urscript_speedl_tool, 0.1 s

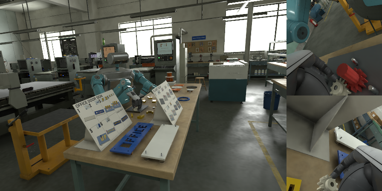R -78 418 1326, 0 100 0, 64 0 -76, 21, tips 15 20 124, 15 67 125, 7 45 63. L -84 484 1568, -2 100 -1, 97 3 23, 28, tips 16 -16 125, 15 -74 126, 7 -44 68. Base. Camera 518, -1 23 97, 100 6 0

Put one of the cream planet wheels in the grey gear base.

speedl(in_tool([0.000, 0.000, 0.000, 0.00, 0.00, 0.00]), a=5) # right
rq_move(240) # right
set_thumb([0.002, -0.013, 0.001]) # right
set_index([0.000, 0.000, 0.000]) # right
set_middle([0.000, 0.000, 0.000]) # right
speedl(in_tool([0.000, 0.000, 0.000, 0.00, 0.00, 0.00]), a=5) # left
rq_move(112) # left
set_thumb([0.000, 0.089, -0.010]) # left
set_index([0.000, -0.057, 0.001]) # left
set_middle([0.000, 0.001, 0.015]) # left
set_base([0.000, 0.000, 0.00])
